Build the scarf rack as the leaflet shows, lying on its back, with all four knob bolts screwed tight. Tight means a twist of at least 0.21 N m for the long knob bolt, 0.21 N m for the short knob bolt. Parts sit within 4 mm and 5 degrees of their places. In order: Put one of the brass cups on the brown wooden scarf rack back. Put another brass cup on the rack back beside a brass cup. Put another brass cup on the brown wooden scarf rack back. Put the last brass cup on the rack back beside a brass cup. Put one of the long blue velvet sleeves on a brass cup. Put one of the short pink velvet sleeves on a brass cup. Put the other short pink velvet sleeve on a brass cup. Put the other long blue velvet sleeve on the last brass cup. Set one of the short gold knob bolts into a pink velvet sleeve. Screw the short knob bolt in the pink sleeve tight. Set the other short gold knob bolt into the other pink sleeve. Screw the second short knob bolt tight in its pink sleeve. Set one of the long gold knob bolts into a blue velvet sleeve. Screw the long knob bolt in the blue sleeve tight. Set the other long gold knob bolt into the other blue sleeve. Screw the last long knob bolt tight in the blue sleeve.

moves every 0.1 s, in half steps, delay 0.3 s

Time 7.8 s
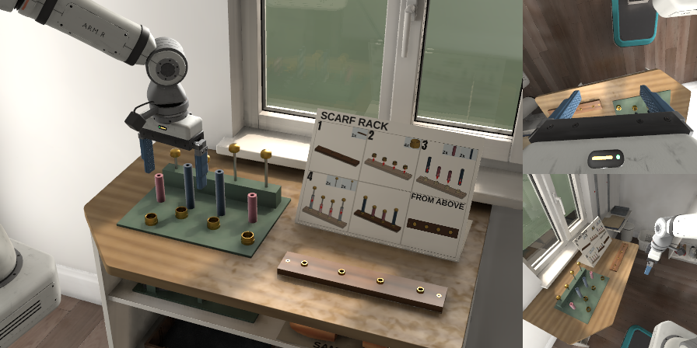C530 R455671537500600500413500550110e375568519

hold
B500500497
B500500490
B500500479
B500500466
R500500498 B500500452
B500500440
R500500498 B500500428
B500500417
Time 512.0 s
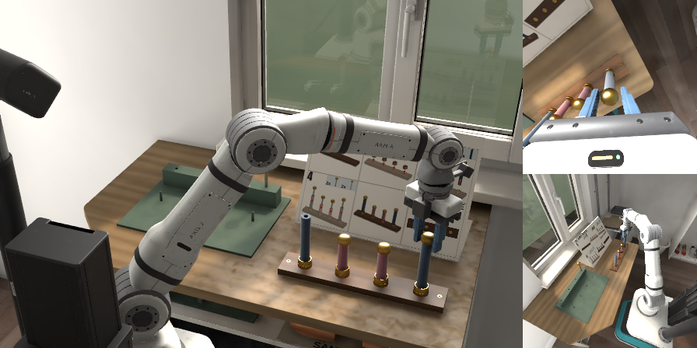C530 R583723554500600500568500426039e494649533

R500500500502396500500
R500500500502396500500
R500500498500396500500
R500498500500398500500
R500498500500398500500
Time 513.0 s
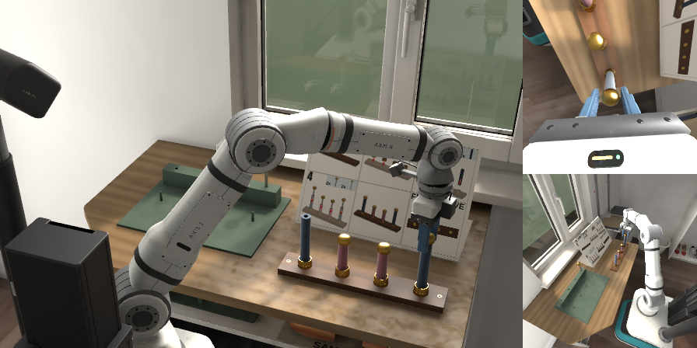C530 R583723554500600500537500593039e494649533

R500500500500398500500
R500500500500396500500
R500500500500396500500
R500500500500396500500
R500500500500396500500
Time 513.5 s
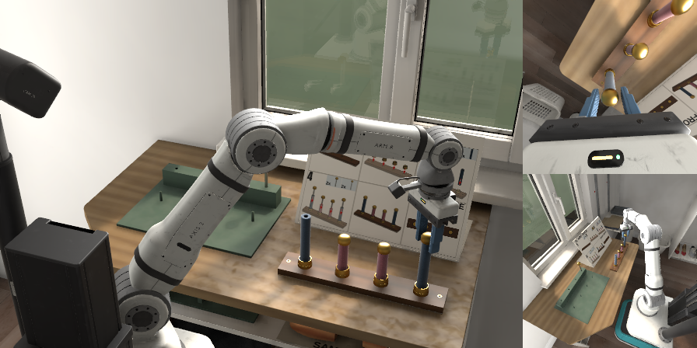C530 R583723554500600500445500583039e494649533

R500500500500398500500
R500500500500398500500
R500500500500396500500
R500500500500396498500
R500500500500396498500
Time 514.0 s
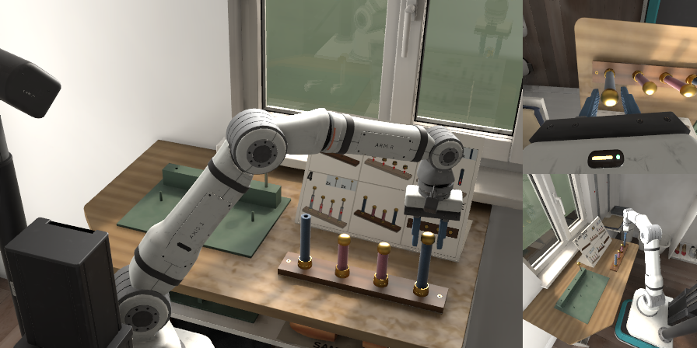C530 R583723554499600500400499502039e494649533

R500498500500396500500
R500498500500420500500
R500500500500462500500
hold
hold
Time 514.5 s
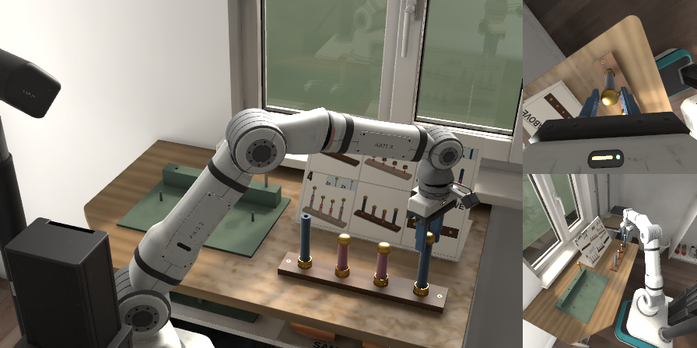C530 R583723554500600500437500422039e494649533

R500500500500500500500
hold
R500500500500500500495
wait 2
R500500500500500500495
hold
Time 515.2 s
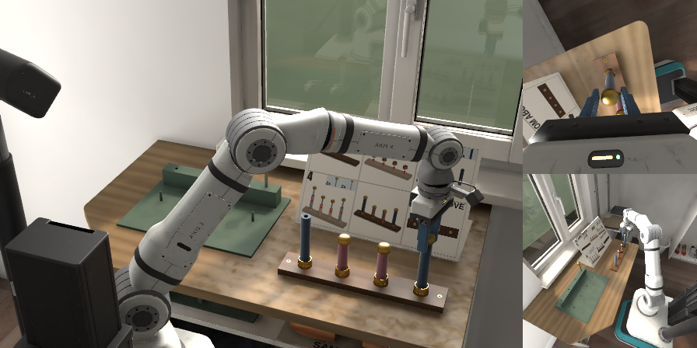C530 R583723554500600500440500420034e494649533

R500500500500500500495
hold
hold
hold
hold
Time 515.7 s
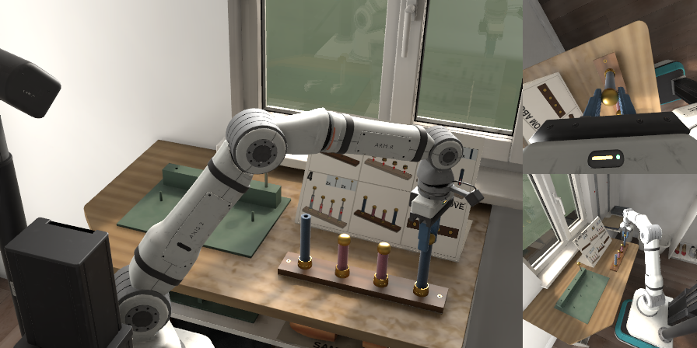C530 R583723554500600500440500420029e494649533

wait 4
R500502500500516500500
R500502500500532500500
R500502500500538500500
R500502500500538500500
R500500500500538500500
R500500500500536500500
R500500500500528500500
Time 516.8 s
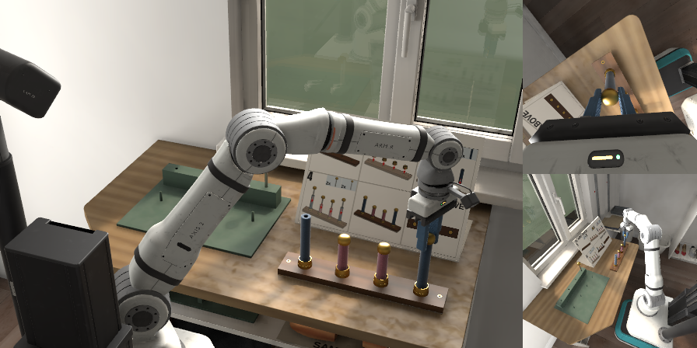C530 R583723554500600500424500435029e494649533

R500500500500518500500
R500500500500514500500
R500500500500514500500
R500500500500514500500
R500500500500512500500
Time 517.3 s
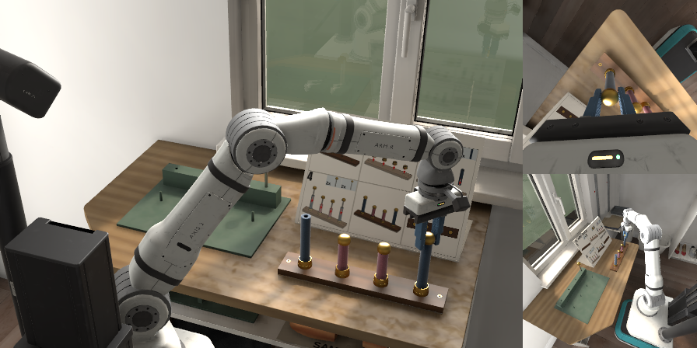C530 R583723554500600500411500455029e494649533

R500500500500512500500
R500500500500514500500
R500500500500514500500
R500500500500514500500
R500500500500514500500
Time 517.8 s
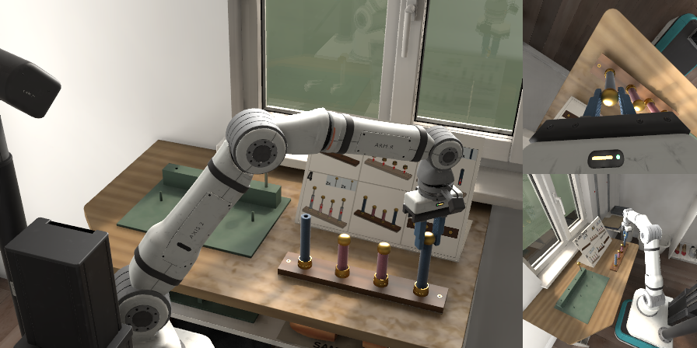C530 R583723554500600500406500466030e494649533

R500500500500514500500
R500500498500522500500
R498500498500532500500
R498500500500538500500
R498500500500538500500
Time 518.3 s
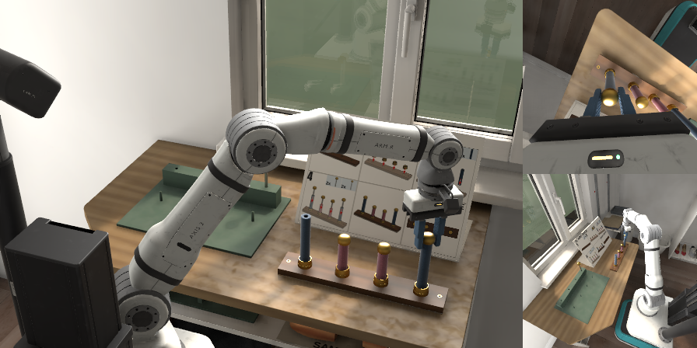C530 R583724554500600500402500478030e494649533

R498500500500538500500
R498500498500536500500
R498500498500528500500
R500500500500500500500
hold
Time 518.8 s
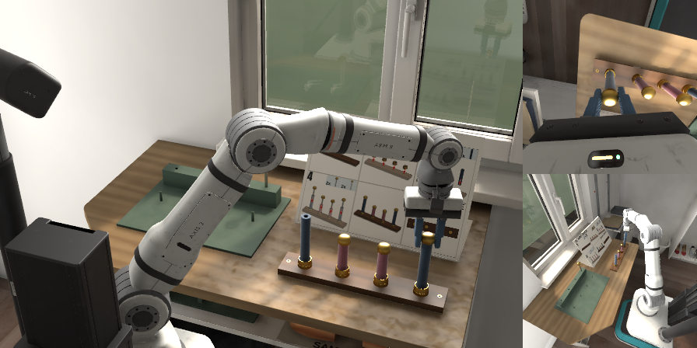C530 R583724554500600500401500512030e494649533

hold
hold
hold
R500500500500500500490
hold
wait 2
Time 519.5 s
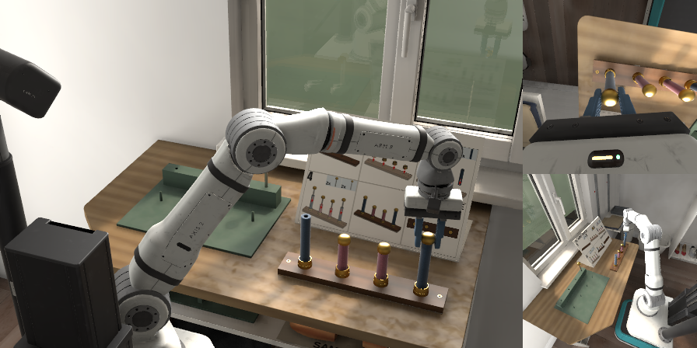C530 R583724554500600500401500515029e494649533

hold
hold
hold
R500498500500502500500
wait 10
R500496500500502500500
hold
hold
hold
hold
hold
hold
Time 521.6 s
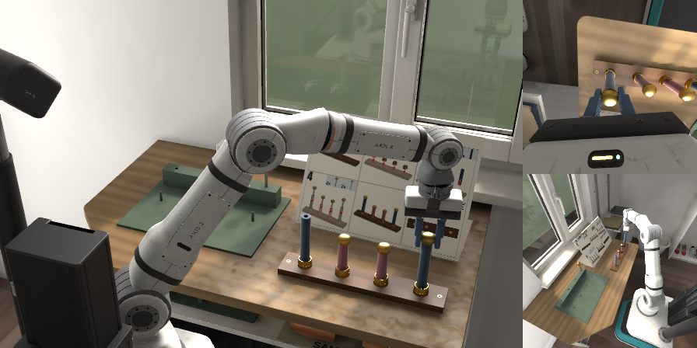C530 R583724554500600500401500516029e494649533

R500496500500502500500
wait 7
R500498500500504500500
hold
hold
hold
hold
hold
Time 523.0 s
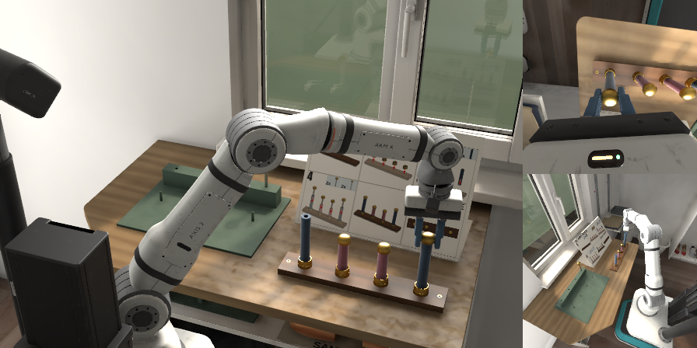C530 R583724554500600500402500518029e494649533

hold
R500496500500502500500
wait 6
R500496500500502500500
R500496500500504498500
hold
hold
hold
hold
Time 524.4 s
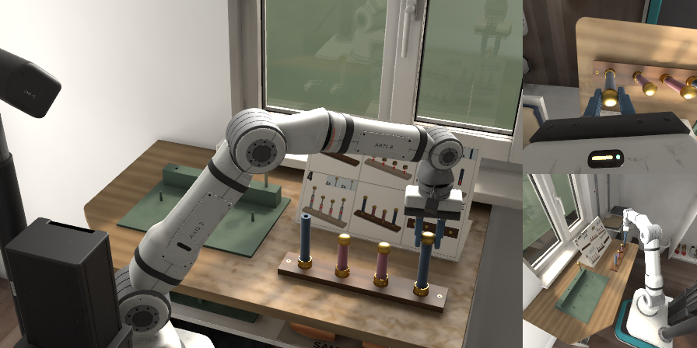C530 R583724554500600500402500520029e494649533

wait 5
R500494500500504500500
R500494500500506500500
R500494500500508500500
R500494500500508500500
R500494500500506500500
R500494500500504500500
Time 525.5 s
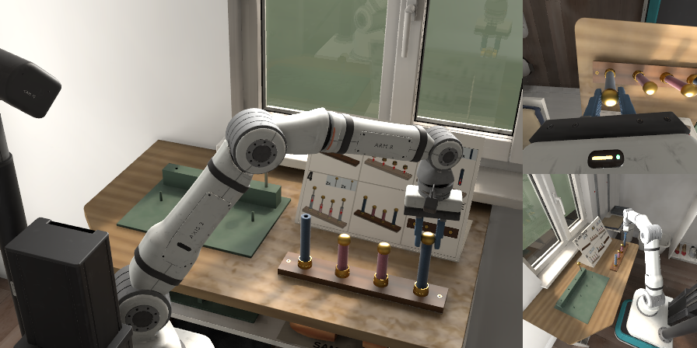C530 R583724554500600500403500523029e494649533

R500494500500504500500
R500494500500504500500
R500494500500504500500
R500494500500504500500
R500494500500504500500
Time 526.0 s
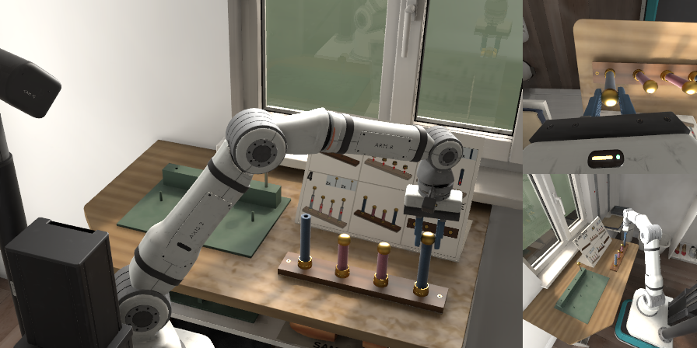C530 R583724554500600500403500526029e494649533

R500494500500504500500
R500494500500504500500
R500494500500504500500
R500494500500504500500
R500494500500504500500
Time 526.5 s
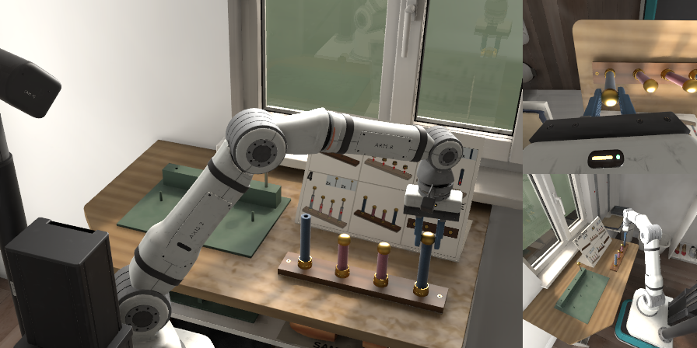C530 R583724554500600500404500528029e494649533

R500494500500504500500
R500494500500504500500
R500496500500504500500
R500496500500504500500
R500496500500504500500
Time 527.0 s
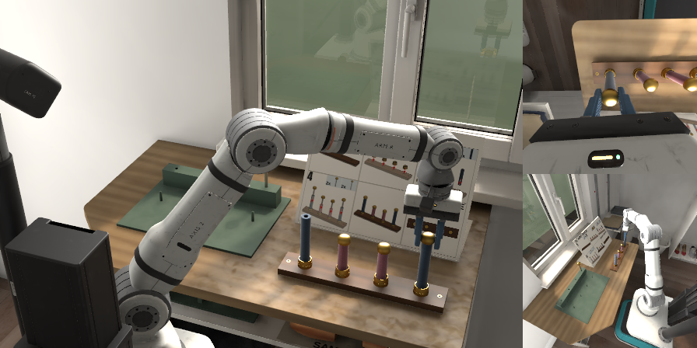C530 R583724554500600500405500530029e494649533

R500496500500504500500
R500496500500504500500
R500496500500506500500
hold
R500496500500504500500
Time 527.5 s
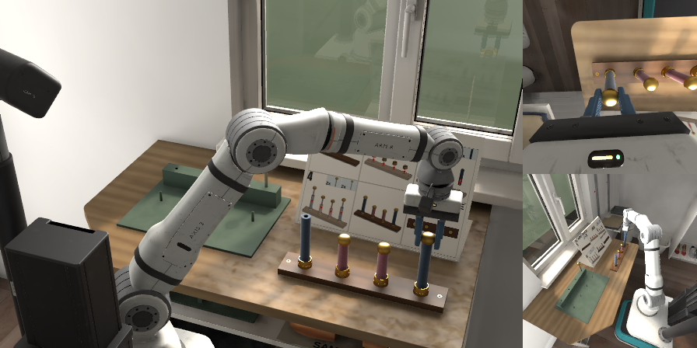C530 R583724554500600500405500532029e494649533

hold
R500496500500504500500
R500496500500506500500
R500496500500508500500
R500496500500510500500
